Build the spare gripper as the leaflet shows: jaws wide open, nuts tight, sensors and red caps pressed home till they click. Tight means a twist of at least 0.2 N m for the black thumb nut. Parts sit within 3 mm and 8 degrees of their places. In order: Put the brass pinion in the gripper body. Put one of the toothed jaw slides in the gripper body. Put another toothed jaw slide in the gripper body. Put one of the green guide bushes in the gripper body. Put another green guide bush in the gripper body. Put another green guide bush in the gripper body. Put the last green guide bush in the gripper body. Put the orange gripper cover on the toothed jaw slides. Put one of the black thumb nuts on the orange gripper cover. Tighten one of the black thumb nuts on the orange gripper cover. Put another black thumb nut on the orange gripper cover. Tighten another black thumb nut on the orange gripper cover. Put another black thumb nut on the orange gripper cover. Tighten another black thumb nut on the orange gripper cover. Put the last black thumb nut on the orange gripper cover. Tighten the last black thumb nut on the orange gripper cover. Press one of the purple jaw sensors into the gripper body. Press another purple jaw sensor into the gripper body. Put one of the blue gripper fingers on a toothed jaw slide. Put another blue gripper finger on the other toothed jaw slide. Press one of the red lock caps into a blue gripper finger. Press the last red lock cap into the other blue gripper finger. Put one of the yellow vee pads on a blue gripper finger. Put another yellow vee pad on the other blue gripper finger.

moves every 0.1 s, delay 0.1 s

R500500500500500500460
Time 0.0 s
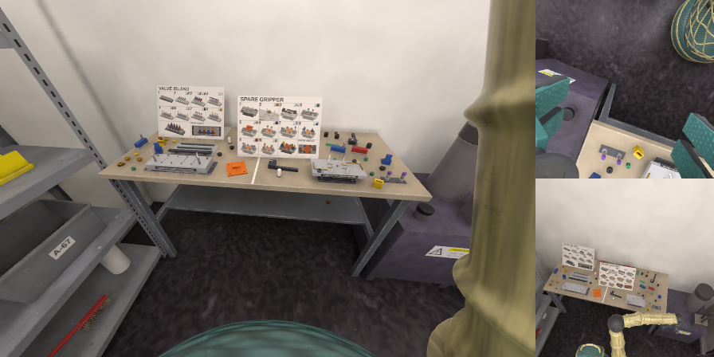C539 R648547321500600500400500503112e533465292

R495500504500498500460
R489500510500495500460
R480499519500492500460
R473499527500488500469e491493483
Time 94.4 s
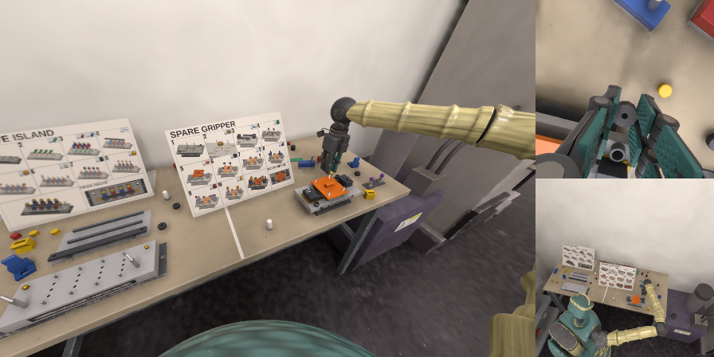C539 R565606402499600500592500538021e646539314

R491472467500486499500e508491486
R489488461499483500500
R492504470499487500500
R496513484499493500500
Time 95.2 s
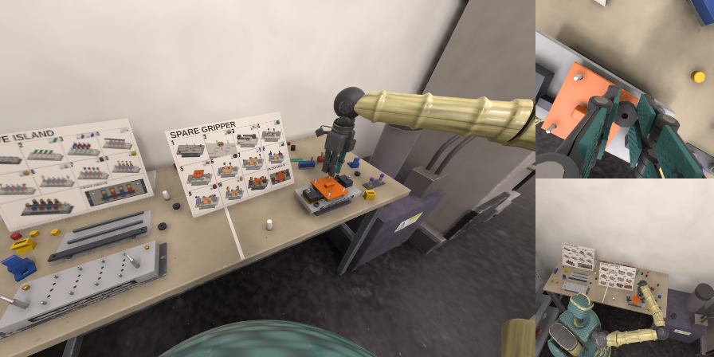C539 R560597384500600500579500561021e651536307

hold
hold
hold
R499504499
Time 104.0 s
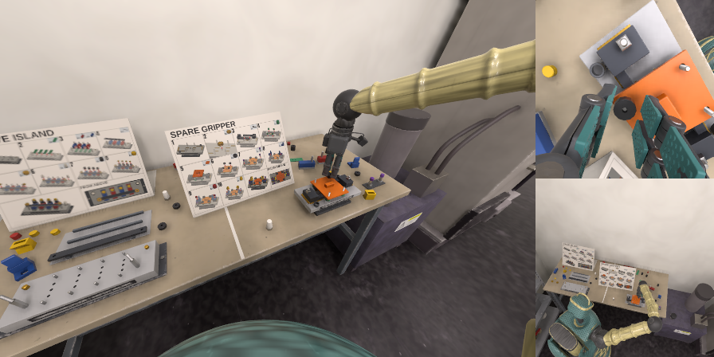C539 R560599384500600500461500408031e630497298

R499500500500446500500
R500501500500447500500
R500500500500448500500e515521504
R499499499500448500500
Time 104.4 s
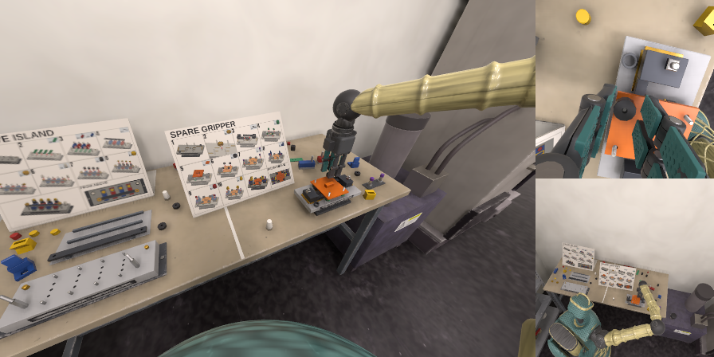C539 R560599384500600500541500409031e638507300

R500500500500448500500
R499500500500448500500e511519504
R499500500500448500500
R500500500500448500500
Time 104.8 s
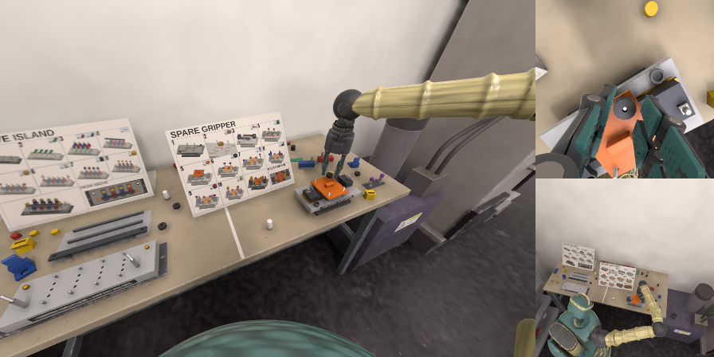C539 R560599384500600500594500466031e643515302

R500500500500447500500e508516504
R499500499500448500500
R499500500500452500500e506514503
R500500500500466500500
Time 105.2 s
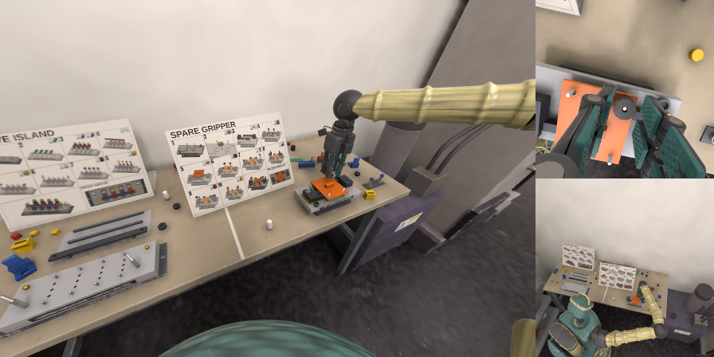C539 R560599384500600500590500543031e646522303

R499500500500481500500
R498500500500487500500e505514504
R499502500500489500500e511531508
R501509500500494500500e509528507
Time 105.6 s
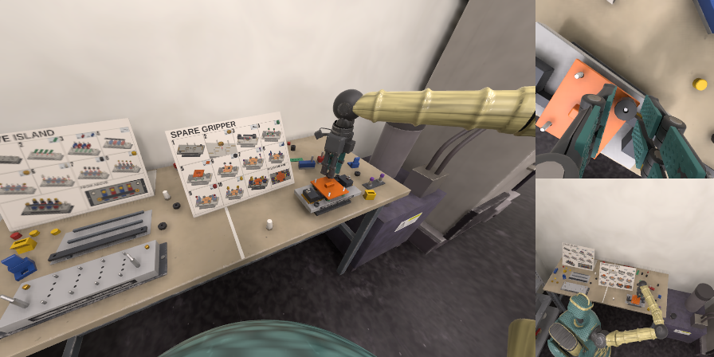C539 R560599385500600500572500569031e648527305

R501514500500498500469
R499509499
hold
hold
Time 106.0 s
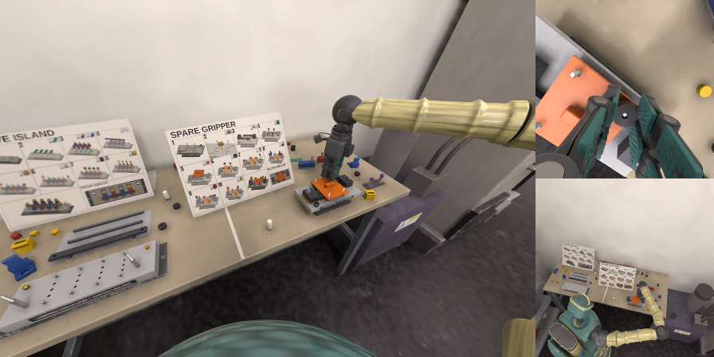C539 R560602384500600500570500572022e651534307

hold
hold
R500502500500512500500
R500502500500525500500
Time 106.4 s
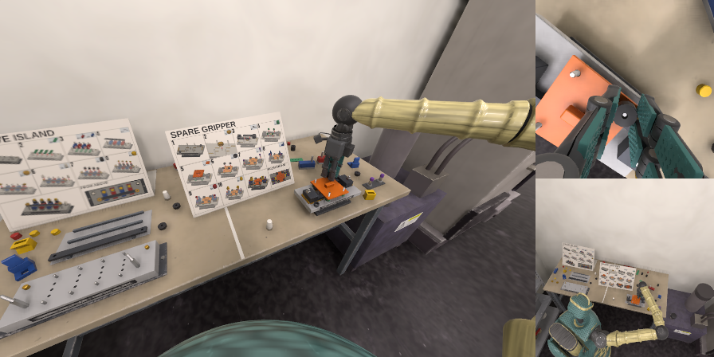C539 R560602384500600500571500570022e651534306

R500502500500538500500e498494499
R500502500499547500500
R500502500499551500500e496491499
R500501500500552500500
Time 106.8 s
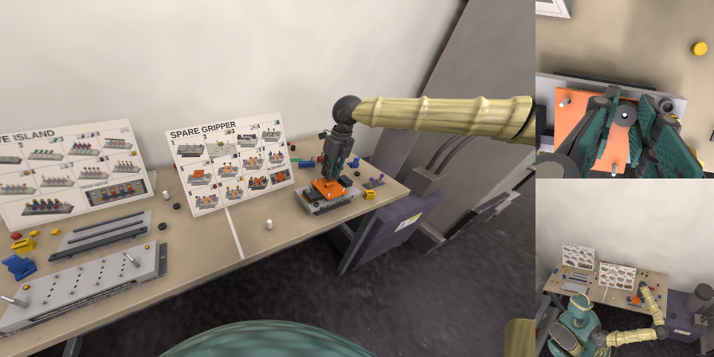C539 R560603385500600500598500518021e650531306

R500501500500553500500e496489497
R500501500500553500500
R500501500500552500500e495488498
R500501500500551500500
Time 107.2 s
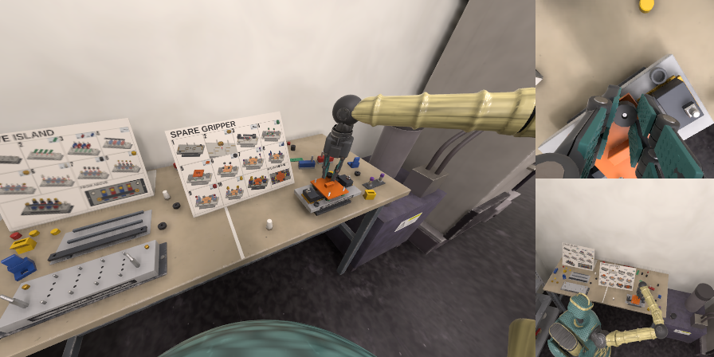C539 R560602385500600500581500442021e648526305

R500501500500551500500e494488498
R500501500500552500500
R500501500500552500500e493486497
R500501500500551500500
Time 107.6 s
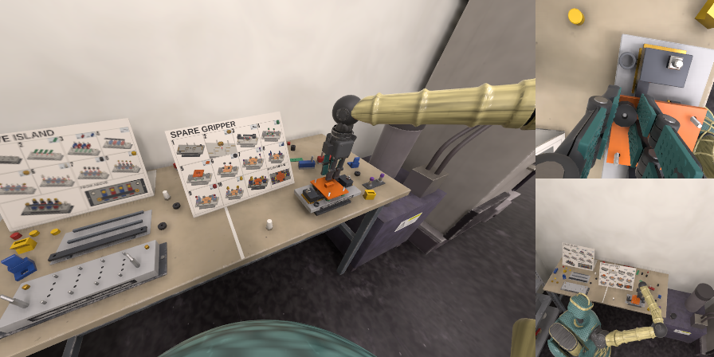C539 R560602384500600500516500401021e645520304

R500501500500551500500e492485497
R500501500499552500500
R500501500499553500500e490482497
R499501500500554500500
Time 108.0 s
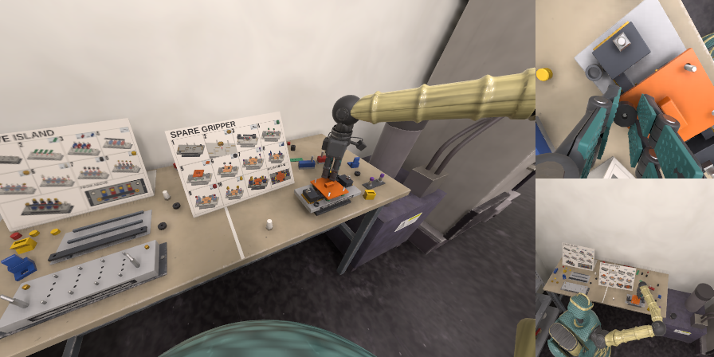C539 R560602385500600500441500419021e641513302

R499501500500554500500e487481496
R499501500500554500500
R500501500500553500500e484479496
R499501500499553500500
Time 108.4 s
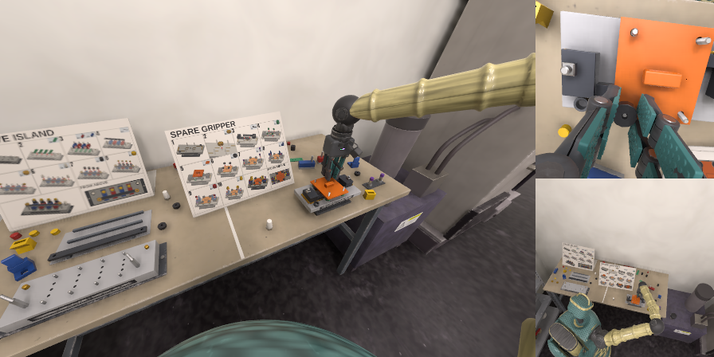C539 R560602385500600500401500488021e636505300

R499501500499554500500e480477497
R499501500500555500500
R499501500500555500500e475475495
R499501500500556500500
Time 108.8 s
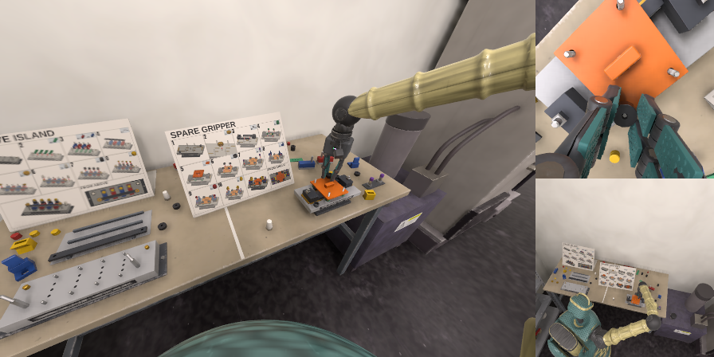C539 R560603385500600500424500566021e627494299

R499501500499556500500e467474496
R499501500499556499500e465474496
R499501500500556499500
R499501500500556499500e457474496
